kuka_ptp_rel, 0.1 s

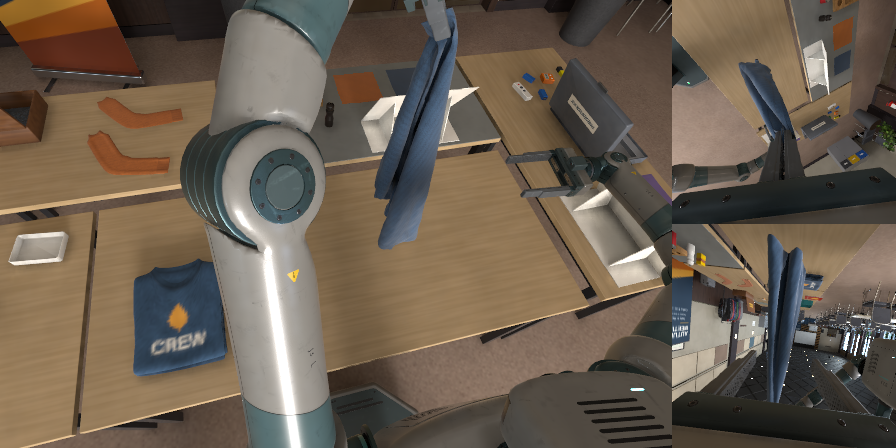R joints 63 70 -69 68 -9 86 -98, 597 -428 534, 11 99 -5, -99 11 0, 100. L joints 142 4 -117 45 -19 84 -65, 638 -78 937, 14 -55 -83, 93 -20 29, 3. Torso joints 936. Base. Camera 158 228 1253, 47 -18 -86, -23 -97 7

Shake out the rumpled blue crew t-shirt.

R: PTP_REL {A1 -0.62, A2 0.22, A3 0.05, A4 1.32, A5 0.17, A6 -1.36, A7 -0.39}
L: PTP_REL {A1 -0.07, A2 -0.04, A3 0.16, A4 -0.53, A5 -1.00, A6 1.24, A7 -2.88}
L: GRIP(3.1)
